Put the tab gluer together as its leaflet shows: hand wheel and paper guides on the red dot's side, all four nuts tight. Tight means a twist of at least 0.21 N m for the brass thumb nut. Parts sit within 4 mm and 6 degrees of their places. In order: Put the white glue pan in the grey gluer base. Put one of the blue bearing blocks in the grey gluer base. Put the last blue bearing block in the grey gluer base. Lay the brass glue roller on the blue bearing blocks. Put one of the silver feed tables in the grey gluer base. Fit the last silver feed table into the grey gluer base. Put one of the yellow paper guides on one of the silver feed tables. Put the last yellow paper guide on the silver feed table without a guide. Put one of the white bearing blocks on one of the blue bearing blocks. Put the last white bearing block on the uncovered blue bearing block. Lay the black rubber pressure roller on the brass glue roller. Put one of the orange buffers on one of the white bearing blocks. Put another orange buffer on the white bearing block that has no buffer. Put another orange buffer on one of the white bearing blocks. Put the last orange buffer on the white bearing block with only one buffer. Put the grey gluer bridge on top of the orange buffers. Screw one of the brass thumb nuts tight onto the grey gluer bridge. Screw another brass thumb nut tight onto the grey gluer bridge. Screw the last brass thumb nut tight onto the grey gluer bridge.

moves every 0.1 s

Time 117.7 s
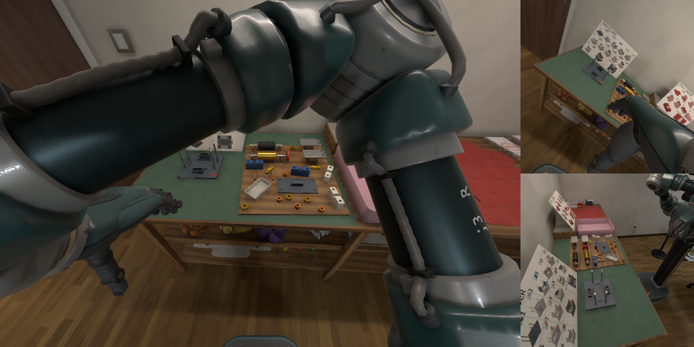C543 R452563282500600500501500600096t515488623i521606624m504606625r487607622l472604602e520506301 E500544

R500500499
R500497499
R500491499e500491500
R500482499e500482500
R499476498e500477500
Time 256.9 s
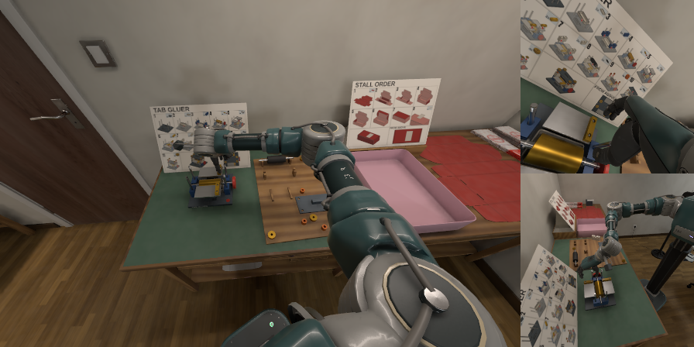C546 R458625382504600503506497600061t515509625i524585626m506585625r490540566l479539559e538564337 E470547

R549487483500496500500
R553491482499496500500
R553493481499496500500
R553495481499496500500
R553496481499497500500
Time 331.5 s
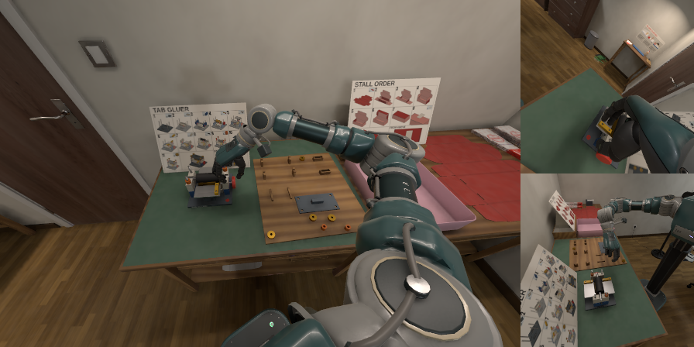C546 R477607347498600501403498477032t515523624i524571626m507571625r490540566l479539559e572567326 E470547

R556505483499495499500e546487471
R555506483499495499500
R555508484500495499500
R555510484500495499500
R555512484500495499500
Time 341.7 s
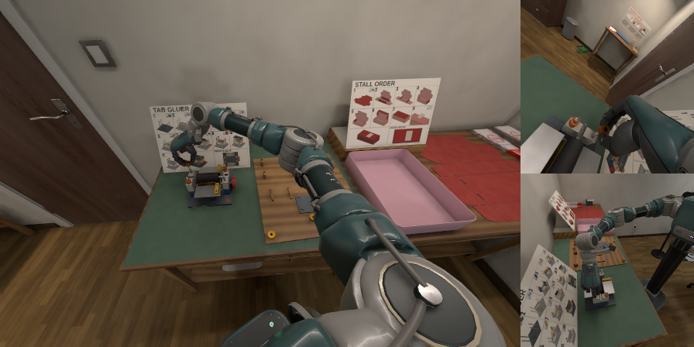C546 R427615375496600501400496492010t515534623i523559625m507559625r490543556l478542551e522570336 E470547

R499502498
R500503498
R500503499t501510497i499495498
R500503499
R500504498t501509497m500496498
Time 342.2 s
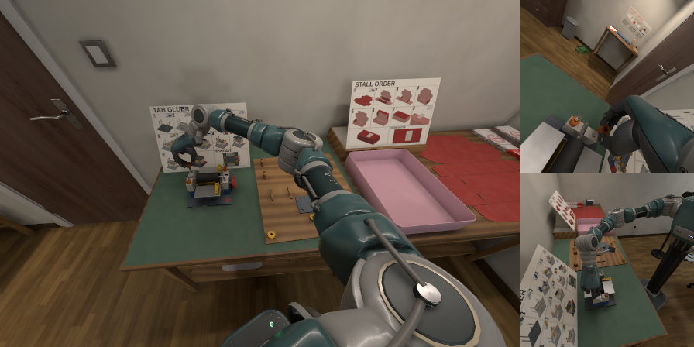C546 R427617375496600501400496492010t515534624i523559625m506559625r490543556l478542551e521571336 E470547

hold
hold
Rt500511497i499494498m500495498
Rt501512496
Ri499493498
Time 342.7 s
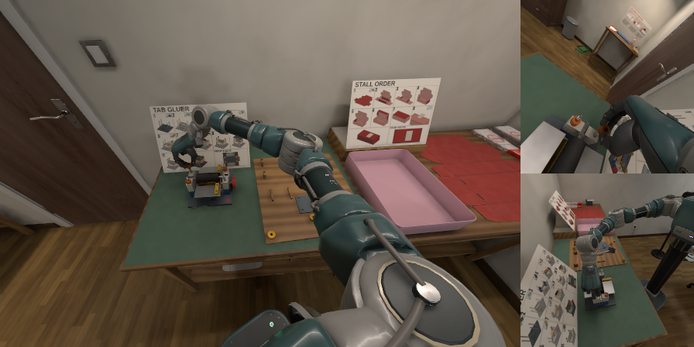C546 R427618375496600501400496492010t515534624i523559625m506559625r490543556l478542551e522571336 E470547

hold
Rt501511497
hold
R500501499t501510497i499494498
R500505499i499495498
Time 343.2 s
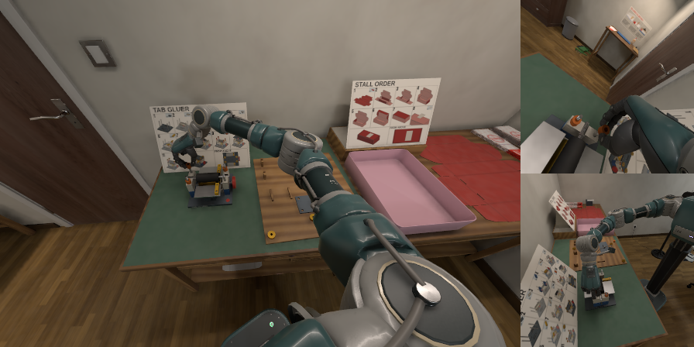C546 R427618375496600501400496492010t515534624i524559625m506559625r490543556l478542551e522571336 E470547

R499510498t500509497m501496498
R499513498t500508497
R500513498
R500512499t501510497
R500508498t502513496i498494498m499494497
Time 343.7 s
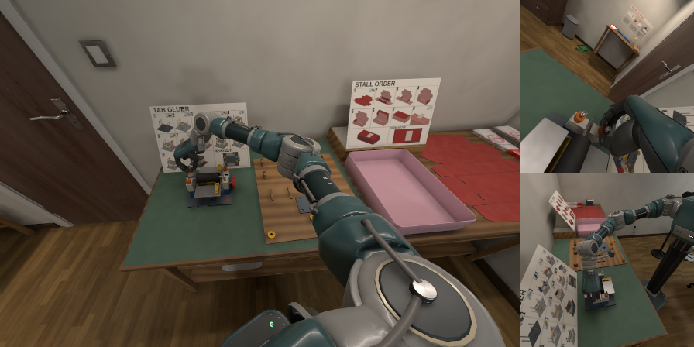C546 R427624375496600501400496492010t514534623i524559625m507559625r490543556l478542551e521574335 E470547

R500504498t502514496i498493498m499493497
hold
hold
Rt502513496
Rt502512497i499493498m500494498
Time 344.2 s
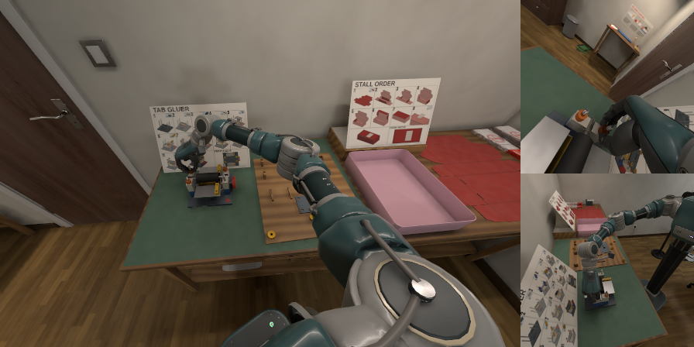C546 R427626375496600501400496492010t515535624i523559625m506559625r490543556l478542551e521575335 E470547

Rt501511497i499494498
Rt501510497m500495498
Rt501508497i499495498m500496498
Rt501506498i499497499m500497499
Rt500502500i500499500m500499500
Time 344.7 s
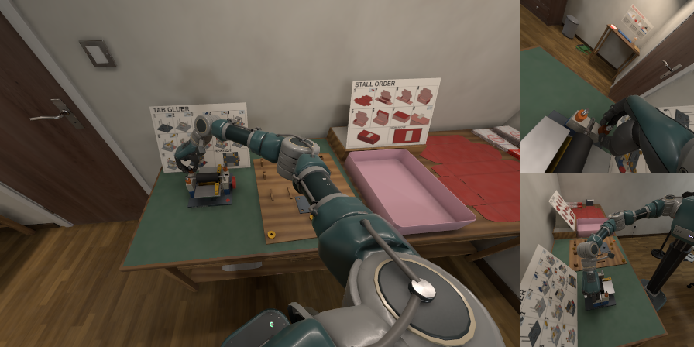C546 R427626375496600501400496492010t515534624i523559625m506559625r490543556l478542551e521575335 E470547

Rt500500501i500501500m500501500
Rt500499500i500501500m500501500
Rt500499500i500502500m500502500
Rt500498500i500502500m500502500
Rt500495500i500506500m500506500r500499501l500499501
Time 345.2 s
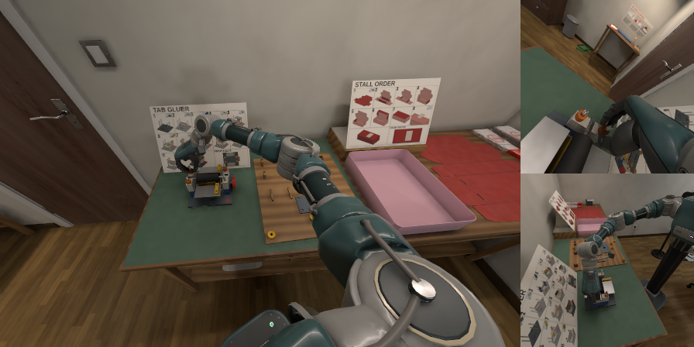C546 R427626375496600501400496492015t515532625i524562625m506562625r490543556l478542551e521575335 E470547

Rt500491500i500509500m500509500r500500503l500500503
Ri500507500r500498505l500499504
Rr500499503
Rr500497504l501498504
Rr500498504
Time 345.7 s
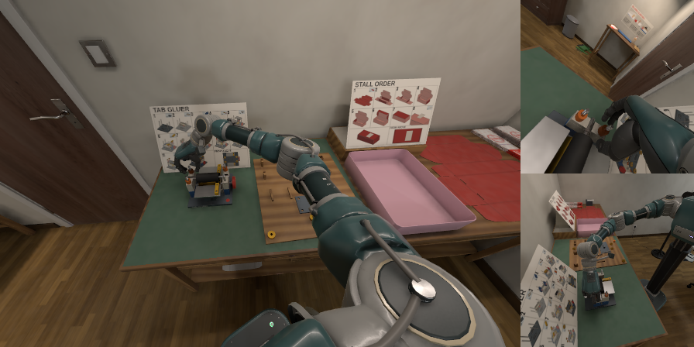C546 R427626375496600501400496492032t514523624i524571625m506571625r490541561l478540556e521575335 E470547

R500497498l501499503
R500487498r500500502
R501476498
R509469495501498500500r500501501l500500501
R521468492500497500500r500501501e523485505
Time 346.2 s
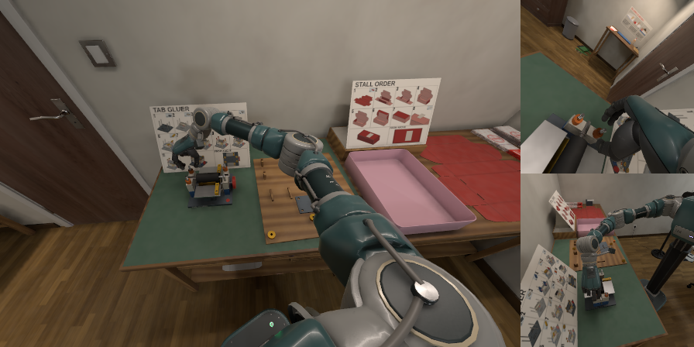C546 R429618375496600501400496491033t514523624i524571625m506571625r490540565l479539559e524572336 E470547

R536474488500495500500
R547482483500493500500
R553488481500492499500
R554491480500492499500
R554494479499492499500
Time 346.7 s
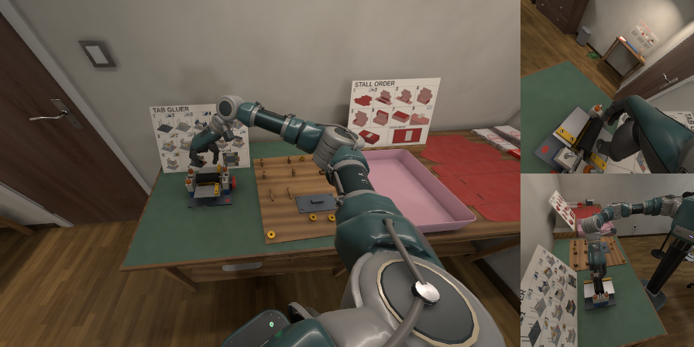C546 R452608367496600502402497479033t514523624i524571625m506571625r490540566l479539560e548569335 E470547

R554496479499492499500e548496487
R554498480499492499500e547495484
R554500480499492499500e546495481
R554501480499492499500
R554502480500492499500
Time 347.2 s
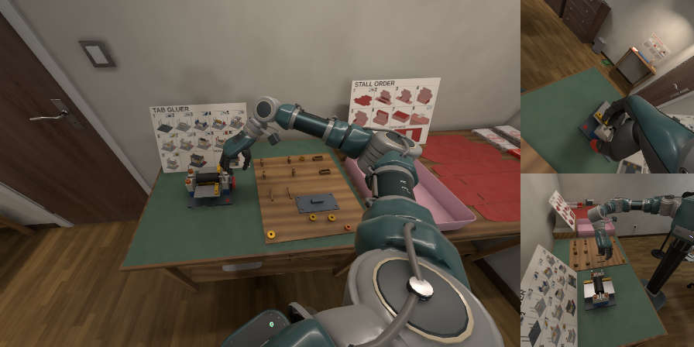C546 R478607357497600501406497467033t514523624i524571625m506571625r490540566l479539560e573566326 E470547

R554503480500492499500
R554504480499492499500
R554506480499492499500
R554507481500492499500
R554508481500492499500
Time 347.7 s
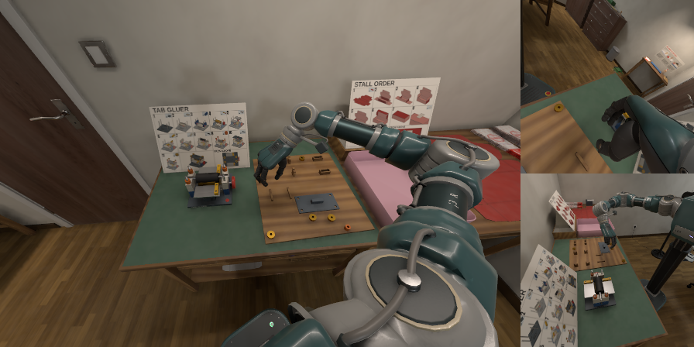C546 R509609346498600501412498453033t514523624i524571625m506571625r490540566l479539560e593560311 E470547

R554510481499492499500
R553511480499492499500
R553512481500492499500
R553513481500492499500
R552515481500493499500
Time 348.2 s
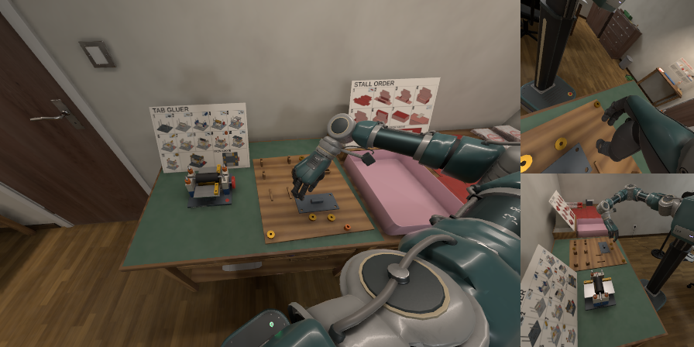C546 R535615337498600500419499442033t514523624i524571625m506571625r490540566l479539560e605549293 E470547

R551516482500493499500e511486475
R551518482500492499500
R550520483500492499500
R548522483500493499500
R540522486500493499500
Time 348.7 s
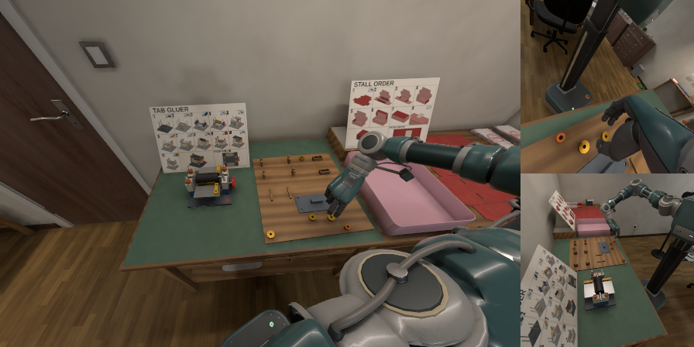C546 R562624328499600500427499431033t514523624i524571625m506571625r490540566l479539560e609542282 E470547

R532522488500494499500
R520522493500496499500
R510520496500498499500
R502512498
R500504499
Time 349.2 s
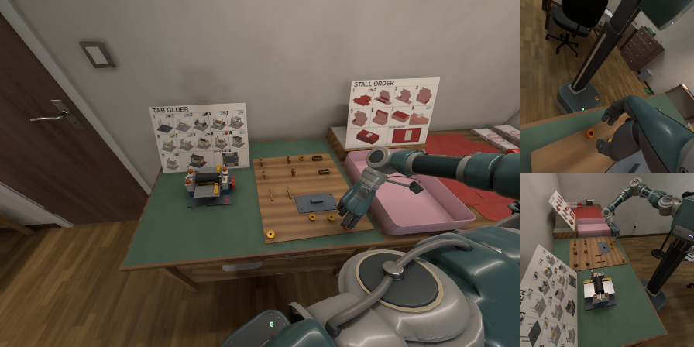C546 R574636324500600500433500426033t514523624i524571625m506571625r490540566l479539560e609542282 E470547

hold
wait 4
R498499500
hold
hold
hold
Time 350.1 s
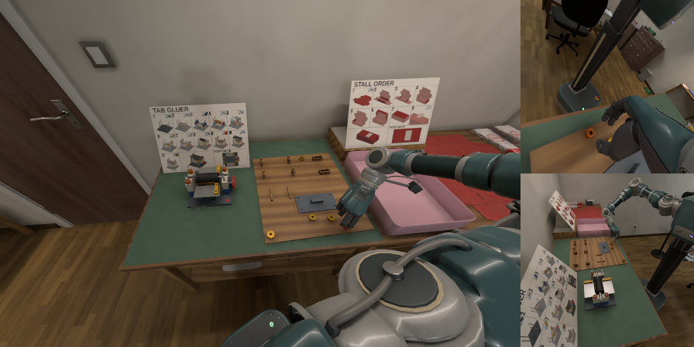C546 R574636324500600500433500426033t514523624i524571625m506571625r490540566l479539560e609542283 E470547

R502505498t501501500i500499500m500499500
R503510496
R504513495i500499500m500499500
R504513495499500501500t500501500
R502515497
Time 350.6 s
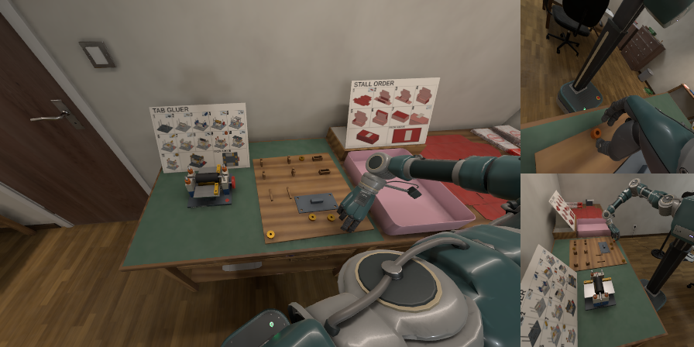C546 R576641323499600499433499426031t515524625i524570625m506570625r490540566l479539560e608543284 E470547

R500516499
R499513499
R499508499
R499504499
hold
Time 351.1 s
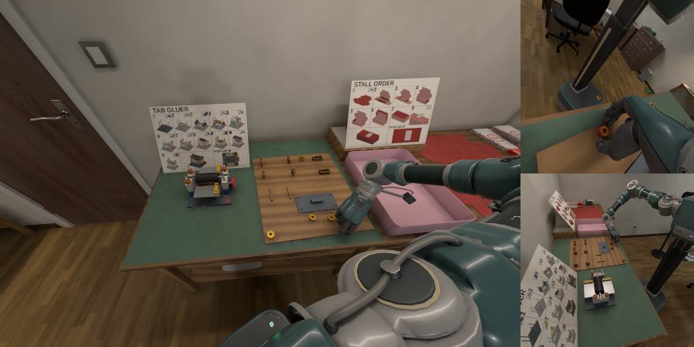C546 R576647323499600499433498426030t515524625i524570625m506570625r490540566l479539560e608546287 E470547

hold
hold
Rt500505500i500494500m500494500
Ri500490500m500490500
Rt500505500i500495500m500495500
Rt500505500i500495500m500495500
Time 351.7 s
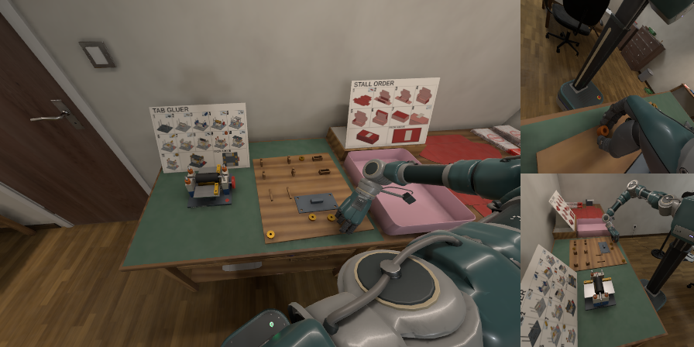C546 R576647323499600499433499426017t515530625i524562626m506562625r490540566l479539560e608546287 E470547

Rt500504500
Rt500502499m500498499
Rt501509497i499495498m500496498r500500498l500500498
Rr500500497l501500497
Rt500506498r500500497
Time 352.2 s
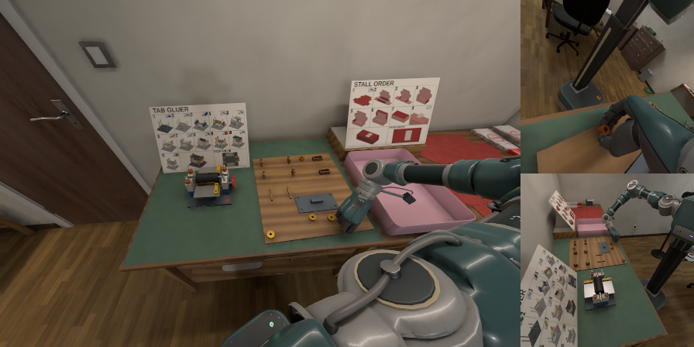C546 R576647323499600499433499426011t515533624i524560625m506559625r490540563l479539557e608546287 E470547

Rt500508498m500497499r500500497l501501497
R499495499t501510497i499494498m500496498r500500497
R500487499r500500497l500500498
R498477500r500500497l500500498
R493469501500501500500l500500498
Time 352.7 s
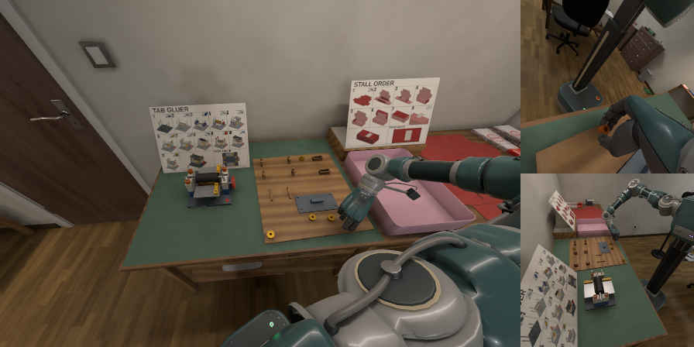C546 R576640323499600499433499426010t515534624i524560625m506558624r490540559l479540554e608544285 E470547

R483466505500502500500
R470467510500504500500r500501498l500501498
R459471514500505500500
R453475516500505500500
R451479518500505500500r499501499l500501499
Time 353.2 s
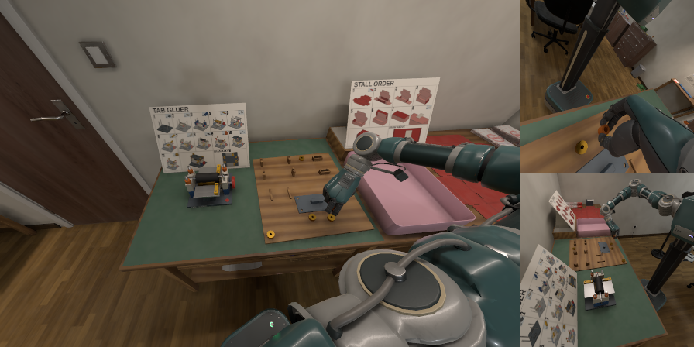C546 R557625330499600500427499431010t515534624i524560625m506558624r491541557l478541551e608544285 E470547

R451482518500505500500
R451483518500505500500r499502499
R450485517500505500500
R449486517500505501500t501509498
R449487518501505501500
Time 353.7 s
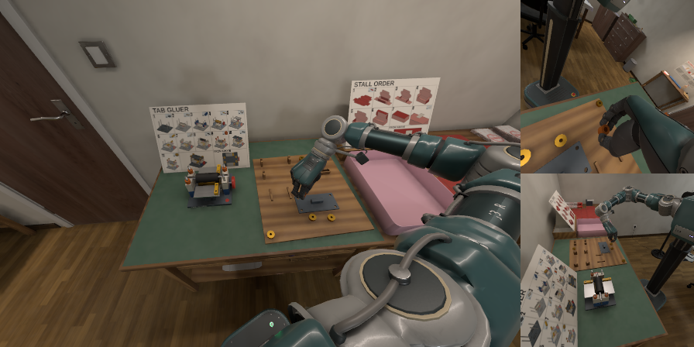C546 R531617340499600499422499438010t515534624i524559625m506558624r490543556l478542551e602553299 E470547

R450488518501505500500
R450489518501505500500
R449490517500505500500m500496499e472514531
R449491518500505500500t501508498i499495499e468512531
R449491518501505500500
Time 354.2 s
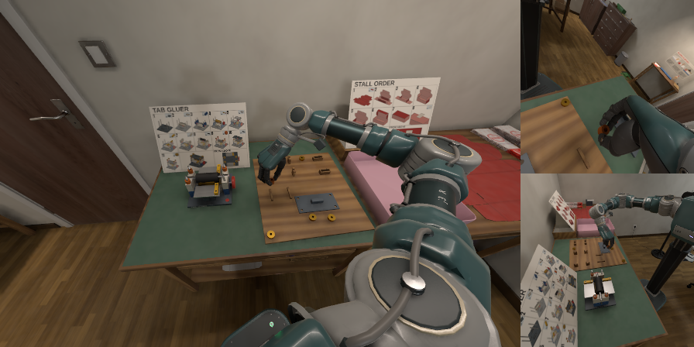C546 R505612351500600499416500445010t515534624i524559625m506558625r490543556l478542551e587562316 E470547

R449493518501505501500t501506498i499496499m500497499
R449493518501505501500
R449495518501505500500t501504499i499497499m500498499r500500501l500500501
R449496517501505500500t501505499
R450498517500505500500t501506499i499496499
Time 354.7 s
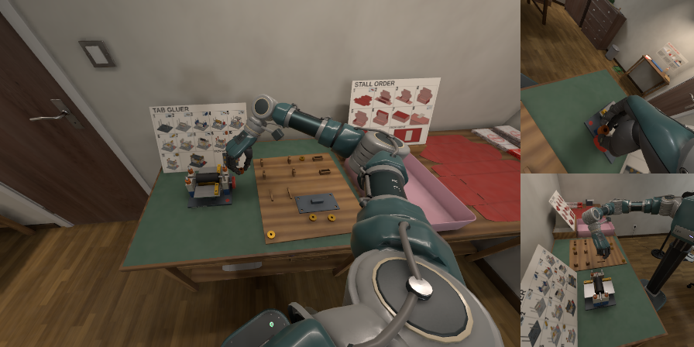C546 R478610361500600500412500453011t516533624i524559625m506558625r490543557l478542552e566568329 E470547

R455500515501504500500t501507498e459501516
R461503513501503500500
R471507509501503501500t501506498l501500500
R482512505t500505499
R492512502501501500500
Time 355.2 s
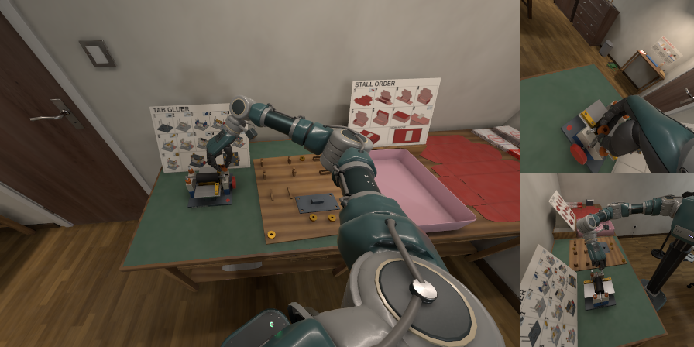C546 R463613367500600500409500458011t516533624i524560626m506558625r490543557l478542552e550569335 E470547

Rt500504499i500497499m500499499r500500501
R499501498i500498499r500499501l501499501
Rt501504499r500499502l501499502
hold
Rt501505499i499497499m500498500l500500501
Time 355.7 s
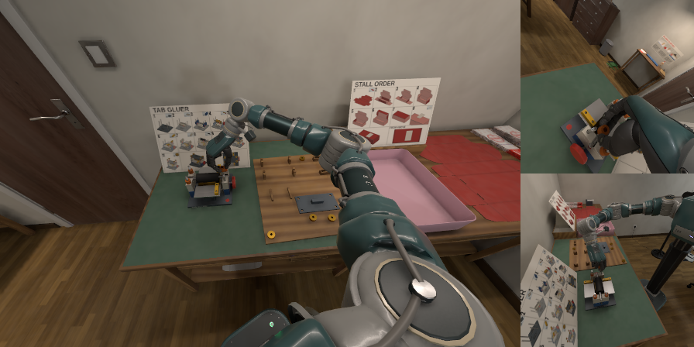C546 R462614367500600500409500458011t516533624i524560625m506559624r490542559l479541553e549570335 E470547

Rt500506498m500497499r500500499
Ri499496499l500500499
hold
Rr500501499
Rt501507499i499495499m499497499r500501499l500501499
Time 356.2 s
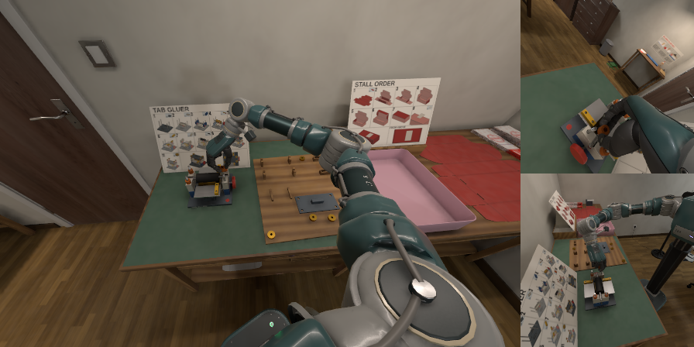C546 R462614367500600500409500458011t515533624i524559625m506558624r490542558l478541553e549570335 E470547

R500499498t501507498r500501499
Rm500497499r500501499
Rt501506498i499496498r500500499
Rt500505499i499497499
Rm500498500r500499501
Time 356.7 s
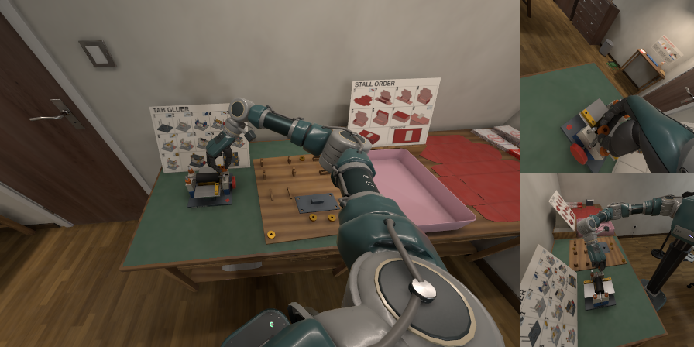C546 R462614367500600500409500458011t515533624i524559626m506558624r490543557l478542552e549570335 E470547

R500500498499500500500t500506499l501499501
R500500495497500500500m500498499
R500501493495500500500t500505499
R500502493496500500500t500503499i500497499m500499499r500500501l500500501
R500503494497500500500r500500502
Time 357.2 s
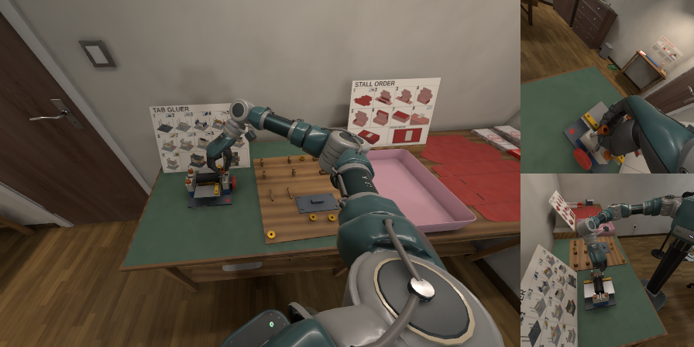C546 R462615365500600495409498458011t515533624i524560626m506558625r490542558l479541553e549571335 E470547

R500502496498500500500l500500501
R500502498l501499501
R500502499
R500502499
R500502499
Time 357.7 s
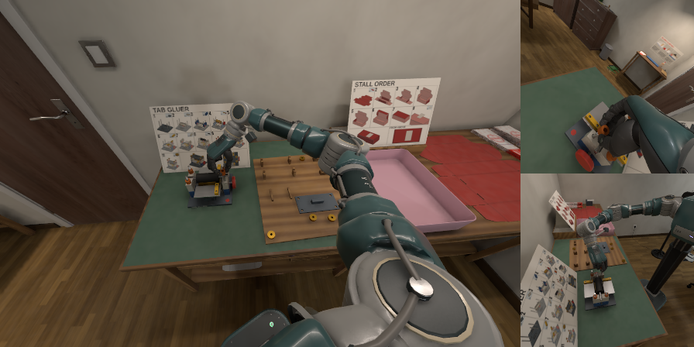C546 R462617364500600493409497458012t515532624i524559626m506558625r490542560l479540554e549572334 E470547

R500503498
R500504498
R500504499
R499503499
hold
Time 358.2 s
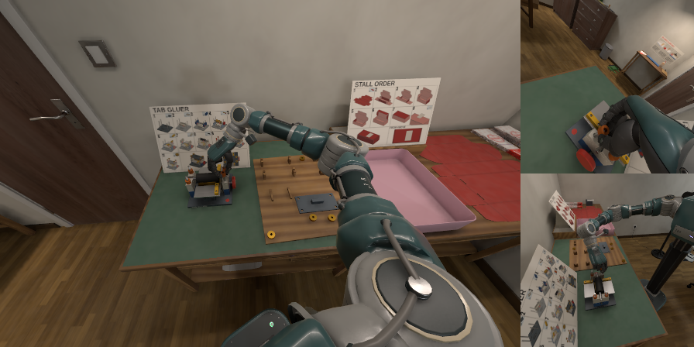C546 R462619364500600493409497458012t515532624i524559626m506558625r490542560l479540554e548573334 E470547

hold
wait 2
R500505499t501505499
R500510498
R500513498
R500512498
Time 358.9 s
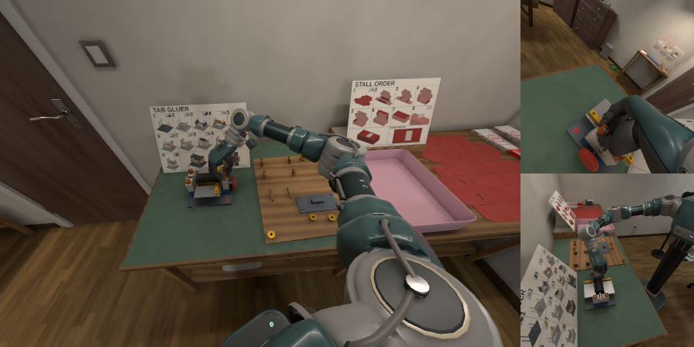C546 R462623364500600493409497458011t515533624i524559626m506559625r490542560l479540554e548574334 E470547

R500511499
R499508499
R499504498
hold
hold
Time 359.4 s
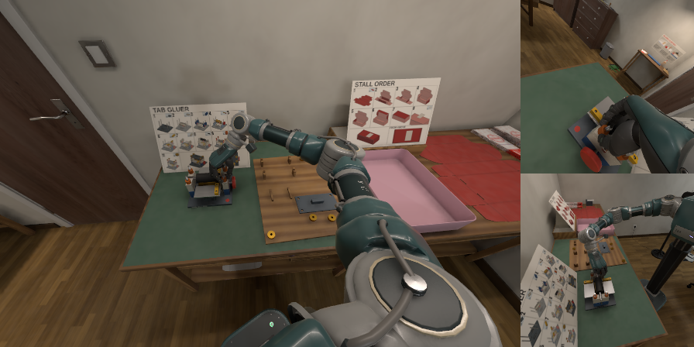C546 R462626364500600493409497458011t515533624i524559626m506559625r490542560l479540554e548576333 E470547

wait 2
Rt500502500i500499500
Rt499500500i500499500m500499500
Rt500499500i500501500m500501500
Rt500498500i500502500m500502500
R500500499t500498500i500503500m500503500
Rt500497500i500503500m500503500
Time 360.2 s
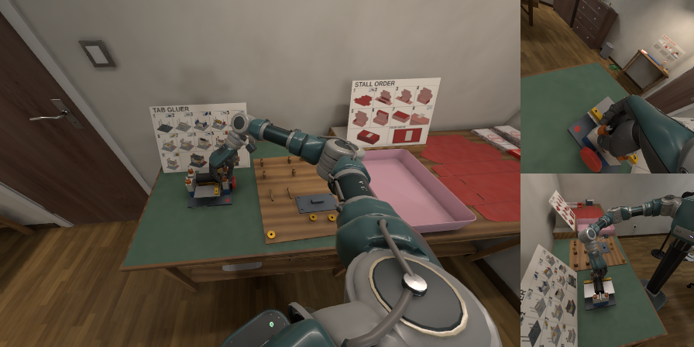C546 R462626364500600493409497458016t515530625i524562626m506561625r490542560l479540554e548576333 E470547

Rt500492500i500509500m500509501r500500502l500500502
Rm500509501l500500503
Ri499506500m500507500
Rr500500502l500500502
Rl500500502
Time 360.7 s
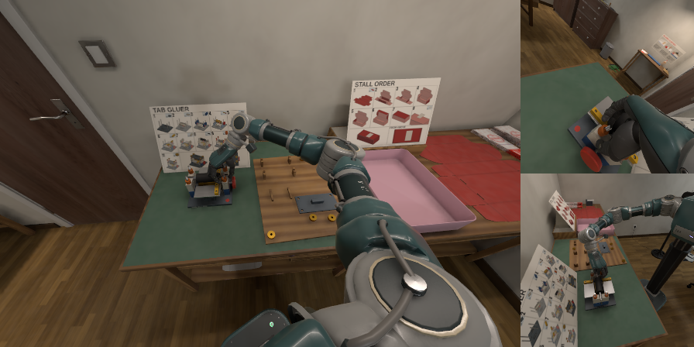C546 R462626364500600493409497458033t515523625i523571626m506571625r490542563l479540558e548576333 E470547

Rr500500502
R500493498
R500482498r500499501l500499501e502490502
R504472498r500499501
R512466497500501500500
R525467496500507500500r500499501
